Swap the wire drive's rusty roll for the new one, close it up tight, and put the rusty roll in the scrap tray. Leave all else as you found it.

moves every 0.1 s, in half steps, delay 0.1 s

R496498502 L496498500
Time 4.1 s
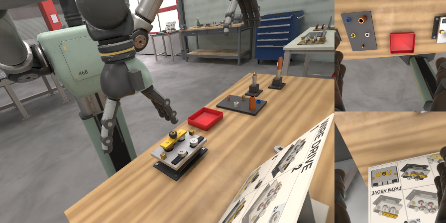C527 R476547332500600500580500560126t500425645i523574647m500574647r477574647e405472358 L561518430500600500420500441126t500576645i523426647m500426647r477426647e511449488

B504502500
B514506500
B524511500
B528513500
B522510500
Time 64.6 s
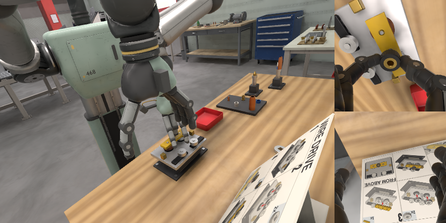C527 R486547325500600500580500560115t500433646i523565647m500565647r477565647e417472352 L487589389500600500468500595022t500521644i523414642m500481646r477422645e535490437

Rt500508499i500490499m500490499r500490499 L500476502
Rt500506499i500489499m500489499r500489499 L504474502500504500500
Rt500506500i500489500m500489500r500489500 L510476504500508500500
R496500508500496500500t500507500i500489500m500489500r500489500 L520480508500514500500e502474520
R494502514500490500500t500508499i500489500m500489500r500489500e496494502 L532488512500518500500e502466528
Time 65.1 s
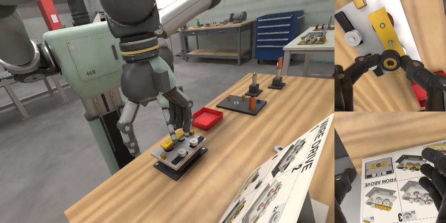C527 R486547325500600500580500560088t500443645i523548646m500548646r477548646e417472352 L489583390500600500472500596022t500521644i523414642m500481646r477422645e536487440

R492506520500484500500t500509499i500489500m500489500r500489500e488486502 L542492514500524500500e508478534
R488508524500478500500t500510500i500489500m500489500r500489500e484484502 L550496516500530500500e516494538
R486510532500472500500t500510500i500495500m500495500r500495500e482490496 L554500518500532500500
R486512536500468500500t500510500i500495500m500495500r500495500e480492494 L558502518500534498500
R486514538500466498500t500510500 L558500518500534498500
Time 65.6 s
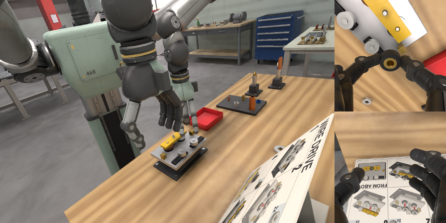C527 R484549332499600500567500575062t500456645i523535646m500535646r477535646e412468352 L502582394500600500498500600022t500521644i523414642m500481646r477422645e539482450

R484514540500466500500t500501500i500499500m500499500r500499500 L558500518500534500500
R484516540500464500500t500508499i500494499m500494499r500494499 L558500518500534500500
R484516540500464500500t500501500i500499500m500499500r500499500 L558500518500534498500
R484514540500464500500t500504500 L558502518500536498500
R484514540502464500500t500508499i500497500m500497500r500497500 L558502518500536498500
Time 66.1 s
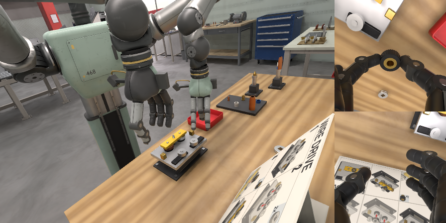C527 R481554342500600499538501592050t500463645i523530646m500530646r477530646e407467350 L519583399500600500530500595022t500521644i523414642m500481646r477422645e543483461

R484514540502464500500t500517497i500492499m500492499r500492499 L556500518500534500500
R484514538500466500500t500501500i500501500m500501500r500501500 L556500518500534500500
R484514538500466500500 L554500518500534498500
R484514540500464500500e496494502 L556500518500534498500
R484514540500464500500e498494504 L554502516500534500500
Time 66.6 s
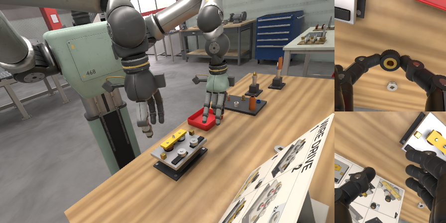C527 R477558353500600500506501600044t500469644i523530646m500530646r477530646e404466349 L535584403500600500559500580022t500521644i523414642m500481646r477422645e546485471

R486516540502464500500e500498504 L552506516500532500500
R490518544502464500500i500501500m500501500r500501500 L546516516500528498500
R494522544500466500500 L538526512500522498500
R502530550500466500500 L526544508500516498500
R512536552500466500500 L516558506500510498500e514548494
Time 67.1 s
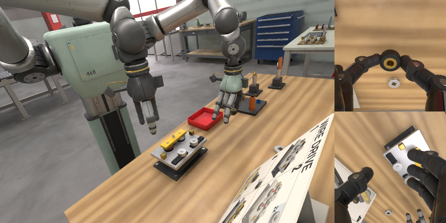C527 R475564365500600499473500596047t500467645i523532646m500532646r477532646e405465350 L548589407500600500578500563022t500521644i523414642m500481646r477422645e547487476

R520542558500464500500 L510570506500506500500e516560494
R526546562500464498500 L506572504
R528548564502464498500 L502564502
R526546560502466500500 L496554502e506544490
R524540550500472500500 L496538500
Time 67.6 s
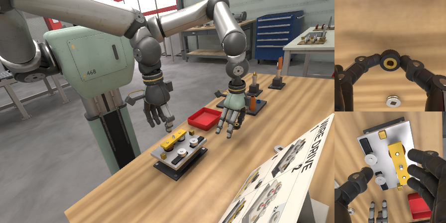C527 R482576381500600500442500582047t500467645i523532646m500532646r477532646e417469355 L551607408500600500580500560022t500521644i523414642m500481646r477422645e550499474

R522534544500476498500 L498528502
R516524532500482498500 L498514500
R506516522500488500500 L496508500
R500506510500494500500
R498500504
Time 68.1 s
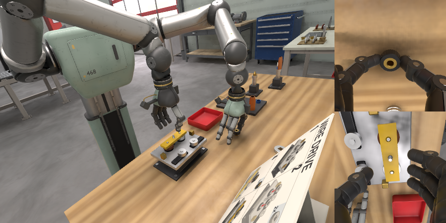C527 R487584390499600500429500570047t500467645i523532646m500532646r477532646e427474361 L551613408500600500580500560022t500521644i523414642m500481646r477422645e551505473

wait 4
R496498500
hold
hold
R496498500
hold
hold
R496506500t500503500i500497500m500497500r500497500 L498500500
R496514500t500506499
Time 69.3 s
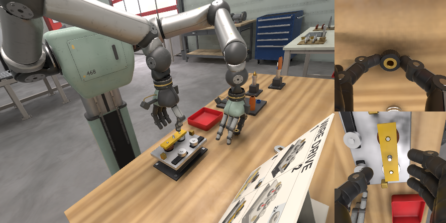C527 R487584390500600500428500570047t500467645i523532646m500532646r477532646e427474361 L551613408500600500580500560022t500521644i523414642m500481646r477422645e551505473

R498522502t500501500i500499500m500499500r500499500 L498502502
R498524502t500503500i500498500m500498500r500498500 L496502502
R498526502t500510498i500494499m500494499r500494499 L496502502
R496528500t500502500i500499500m500499500r500499500e510516500 L496502500t500470484m500544473
R496528500t500497501e510514502 L498502500
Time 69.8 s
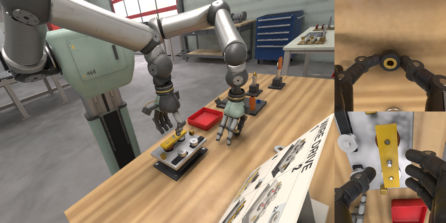C527 R487590390500600500428500570038t500472644i523528646m500528646r477528646e430478360 L551614408500600500580500560022t500521644i523414642m500481646r477422645e551505473

R496526500
R496522500 L498500500
R496516500 L496500500
R498508500i500501500m500501500r500501500
hold
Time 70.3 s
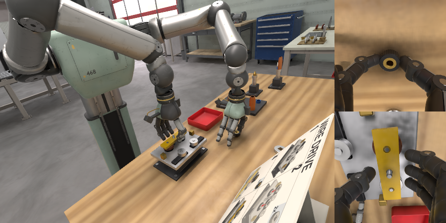C527 R487596390500600500428500570041t500470645i523528646m500528646r477528646e432481360 L551615408500600500580500560022t500520643i523414642m500480646r477422645e551506472

L498498502
hold
Rt500502500i500499500m500499500r500499500 Lt500478490m500536482
Rt500505500i500496500m500496500r500496500 Lt500492498i500499500m500513496
Lt500501500m500501500
Rt500505500i500496500m500496500r500496500 Lm500500499
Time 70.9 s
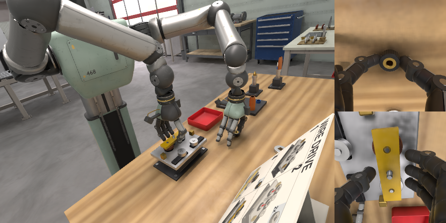C527 R487597390500600500428500570039t500471645i523528646m500528646r477528646e432482360 L551615408500600500580500560023t500520643i523413642m500480646r477422645e551506472

Rt500505500i500496500m500496500r500496500 Li500500501
Rt500505500i500496500m500496500r500496500 Lt500500499i500502501m500500499
Rt500505500i500496500m500496500r500496500 Lt500503500i500499500m500498500r500498499
Rt500499500i500496500m500496500r500496500 Lt500508500i500494496m500493500r500491495
Rt500506498i500498499m500498499r500498499 Lt500513501i500487491m500488501r500486493
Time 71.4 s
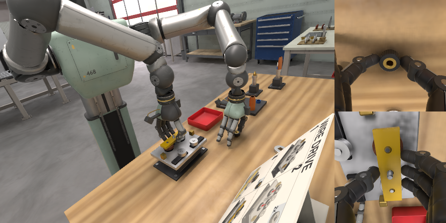C527 R487597390500600500428500570028t500477645i523522646m500522646r477522646e432482360 L551615408500600500580500560029t500523643i523417643m500477646r477422645e551506472

Rt500519493i500492498m500492498r500492498 Li500490493r500482489
Rt500531485i500487495m500487495r500487495 Lt500507501i500489491m500494500r500486491
Rt500532483i500484494m500484494r500484494 Lm500498500r500490492
Rt500531484i500483494m500483494r500482494 Li500493494r500494495
Li500494495
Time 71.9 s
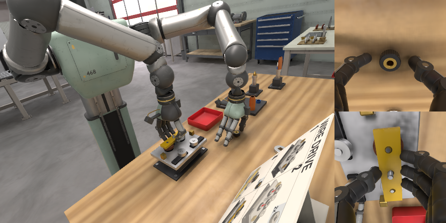C527 R487597390500600500428500570024t500480644i523521646m500521646r477521646e432482360 L551615408500600500580500560052t500535645i523405636m500466647r477401632e551506472

Li500494495r500498498
Li500493494
Li500496496
L496496500t500502500m500498500
R496496502 L496488500
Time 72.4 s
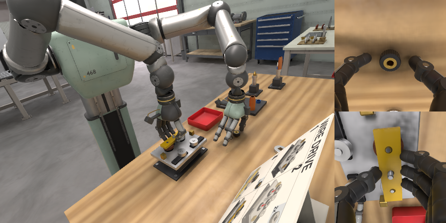C527 R487597390500600500428500570024t500480644i523521646m500521646r477521646e432482360 L551615408500600500580500560052t500535645i523398630m500466647r477398629e551506472

R494492502 L496478500
R494490502 L498470502
R496488502 L498466502
R496486502 L496462500
R496486502 L496460502
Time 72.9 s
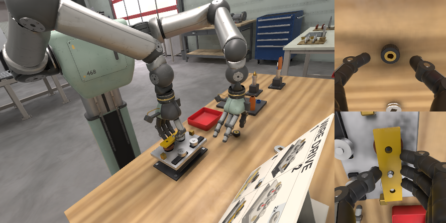C527 R487595390500600500428500570024t500480644i523521646m500521646r477521646e431481360 L551610408500600500580500560055t500537645i523398629m500464647r477398629e551504474

R494486502 L498458500
R496486502 L498458500
R496486502 L496458500
R496486502 L496460502
R496486502 L496462502e496480500
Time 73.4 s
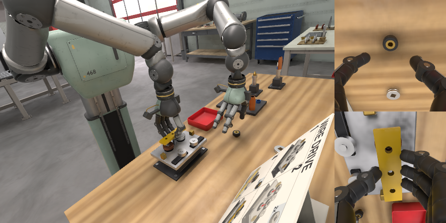C527 R487592390500600500428500570024t500480644i523521646m500521646r477521646e430479360 L551599408500600499580500560055t500537645i523398629m500464647r477398629e550499476

R498486500 L498464500
R498490500 L498470500
R498492500 L498476500
L498484500
hold
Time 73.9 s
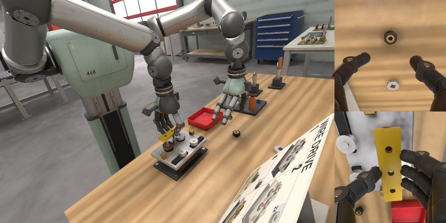C527 R487590390500600500428500570024t500480644i523521646m500521646r477521646e429478361 L551591408500600500580500560055t500537645i523398629m500464647r477398629e550495478

hold
hold
R492494496 L492494498500504500500
R488490492 L484486496500508500500
R482484486 L474478494500512500500
R474480480 L464474490500516500500
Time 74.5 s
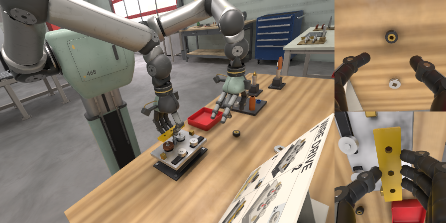C527 R486589389500600500429500570024t500480644i523521646m500521646r477521646e428477360 L550589408500600500582500557055t500537645i523398629m500464647r477398629e550494478

R466480472 L456474486500522500500
R458482466 L448478484500528500500
R450484458e454480472 L444484482500530500500
R444488454e448482470 L440492480500532500500
R442492452e446490468 L438498480500534500500
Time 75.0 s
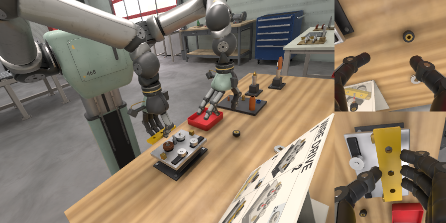C527 R477584381500600500428500570024t500480644i523521646m500521646r477521646e418472353 L538584404500600500592500538055t500537645i523398629m500464647r477398629e548491473

R442496450t500530486i500482494m500482494e444494468 L436500480500536500500
R442498450e442494470 L436500478500536500500
R440498450e442494472 L438502480500536500500e486488454
R440496448e438496474 L436502480500536500500
R440498448e438498476 L436502478500536500500
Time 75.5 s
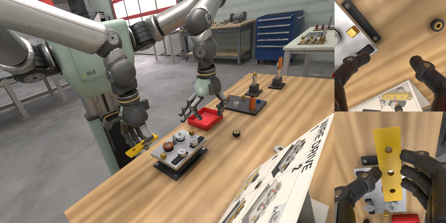C527 R461583367500600500428500570024t500480644i523521646m500521646r477521646e402470345 L522584398500600500600500505055t500537645i523398629m500464647r477398629e546488463

R438498448e438500478 L438502478500536500500
R440498450e434510474 L438502478500534500500
R442498450e430524470 L436502480500534502500
R442496450e428532470 L438500480500536502500
R442496450e428532474 L438500480500536500500
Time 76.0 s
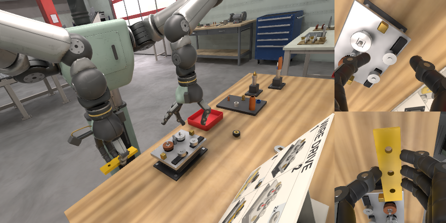C527 R446583353500600500428500570024t500480644i523521646m500521646r477521646e383471338 L505585392500600500596500472055t500537645i523398629m500464647r477398629e541486450

R444498454e432532480 L436502480498536500500
R450498460e440532484 L436502480498536500500
R460498468 L442502482500534500500
R472498476 L450502484500530500500
R482496484 L458502488500524502500
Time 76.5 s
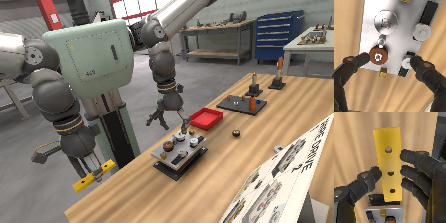C527 R432583340500600500428500570024t500480644i523521646m500521646r477521646e365479333 L488586386500600500581500442055t500537645i523398629m500464647r477398629e533484437

R492496494 L470500492500518502500
L482500496500512500500
L490500500
L496498502498502500500
hold
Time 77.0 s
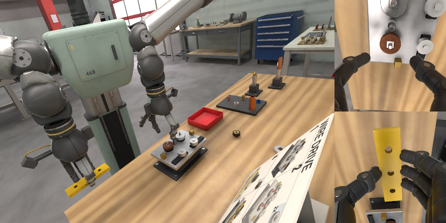C527 R429582338500600500428500570024t500480644i523521646m500521646r477521646e362480333 L481586383500600500572500430055t500537645i523398629m500464647r477398629e528484431

hold
hold
hold
L502500504
R502498504
hold
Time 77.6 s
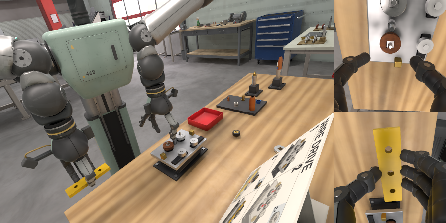C527 R430582338500600500428500570024t500480644i523521646m500521646r477521646e362480333 L481586383500600500572500430055t500537645i523398629m500464647r477398629e529484431

hold
hold
L500504502t500498500m500502500
L502512502t500499500
L502516504t500491499i500502502m500513498r500502502
L500520504t500499500i500499500m500501500r500499500
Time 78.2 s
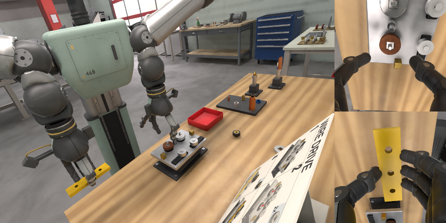C527 R430582338500600500428500570024t500480644i523521646m500521646r477521646e363480333 L481588383500600500572500430054t500536645i523398629m500465647r477398629e529485431

L500522502t500495499i500500501m500507499r500500501
Rt500529486i500482493m500482493r500481493 L500522502t500501501i500500499m500497501r500499499
L500522502
L498522502i500499499r500499499
L500522502m500498500r500497497e498512492
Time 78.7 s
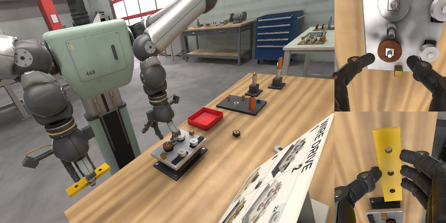C527 R430582338500600500428500570024t500479644i523521646m500521646r477521646e363480333 L481594383500600500572500430046t500533645i523399630m500470647r477400631e529489429

L500522502e496508492
L500518502
L500514504
Lr500498498
hold
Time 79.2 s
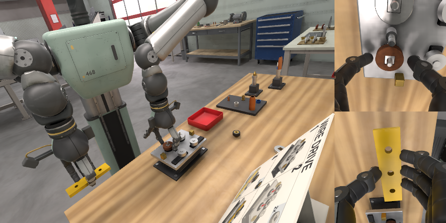C527 R430582338500600500428500570024t500479644i523521646m500521646r477521646e363480333 L481599383500600500572500430048t500534645i523397629m500468647r477400631e529492428

L500498502
hold
Lt500497500m500502500r500497497
Lt500494500m500505500
hold
Lt500494500m500505500
Lt500494500m500505500
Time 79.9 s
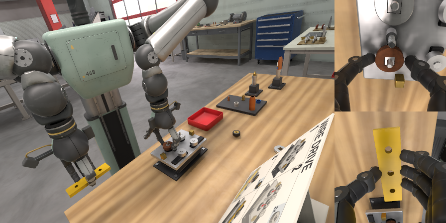C527 R430582338500600500428500570024t500479644i523521646m500521646r477521646e363480333 L481600383500600500572500430040t500529645i523397629m500472647r477401633e529492428

Lt500498500m500501500
Lt500487496i500503503m500519494r500498498
Lt500476490i500506505m500535484r500501501
Lt500472488i500506505m500540480r500504503
Lt500475489i500506505m500537482r500505504
Lt500480493i500506505m500531488r500506505
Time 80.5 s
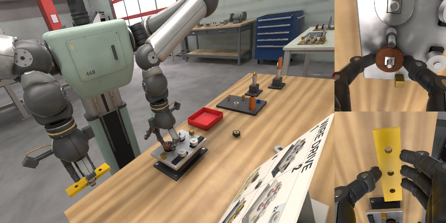C527 R430582338500600500428500570024t500479644i523521646m500521646r477521646e363480333 L481600383500600500572500430033t500525645i523402633m500474646r477403635e529492428

Lt500486496i500507505m500522493r500507505
Lt500489497i500507505m500518495
Lt500489497i500506504
L500494502t500489497i500505503
L500492502
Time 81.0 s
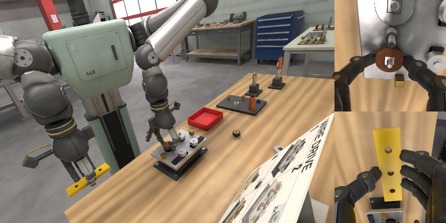C527 R430582338500600500428500570024t500479644i523521646m500521646r477521646e363480333 L481600383500600500572500430034t500526645i523411640m500474647r477412640e529492428

L500488502
L500486504t500489497i500502501m500518495
L500484504
L500484502i500502501
L500484502
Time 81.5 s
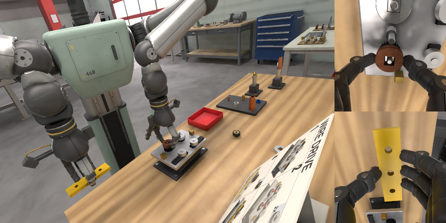C527 R430582338500600500428500570024t500479644i523521646m500521646r477521646e363480333 L482597383500600500572500430035t500526645i523416642m500474647r477412641e529490429

L500486502t500490497i500502501m500517495
L500484502i500502501
L500484502t500487496i500502501m500521493
L500488504t500485495m500524491
L498490504t500483494i500502501m500527490
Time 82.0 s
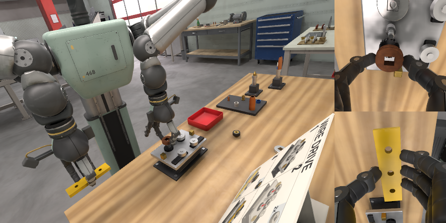C527 R430582338500600500428500570024t500479644i523521646m500521646r477521646e363480333 L482593383500600500572500430035t500526645i523418644m500474647r477412641e529488430

Lt500481493m500530488
Lt500478492m500533486
Lm500535485
Lt500478492
Lm500534485
L500492502500502500500
L500486502500504500500
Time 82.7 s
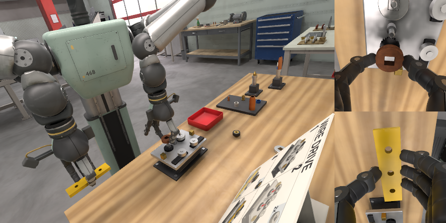C527 R430582338500600500428500570024t500479644i523521646m500521646r477521646e363480333 L481592383500600500572500430033t500525645i523420644m500474646r477412641e529488430

L502480504500506500500t500479492m500533486
L504476508500510500500
L510474516500516500500
L516476526500520500500
L526482534500526500500
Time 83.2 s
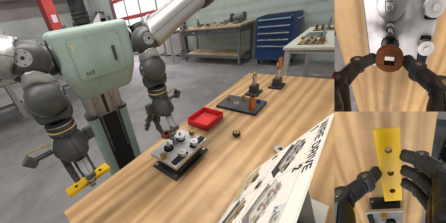C527 R430582338500600500428500570024t500479644i523521646m500521646r477521646e363480333 L482587385500600500565500424033t500525645i523420644m500474646r477412641e530484433

L532490544500530500500
L536496550500532500500
L538500552500534500500e526492552
L538500554500536500500
L538500554500536500500
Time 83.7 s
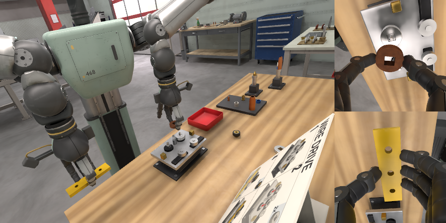C527 R430582338500600500428500570024t500479644i523521646m500521646r477521646e363480333 L491585396500600500542500409033t500525645i523420644m500474646r477412641e536482445

Rt500528487r500481492 L538500552502534500500
L538500554502536500500
L538498554500536500500
L538500556500536500500e520504568
L538498554500534498500e516504566
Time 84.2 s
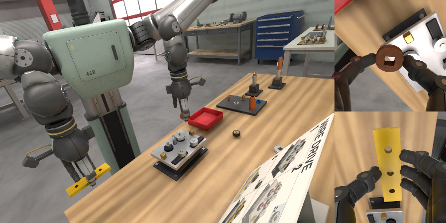C527 R430582338500600500428500570024t500479644i523520646m500520646r477520646e363480333 L502586410499600500509500400033t500525645i523420644m500474646r477412641e543483462

L538498554500534498500e514508568
L538500554500536500500e512514572
L538500552500536500500e510516572
L538500552500536500500
L538500552502536500500
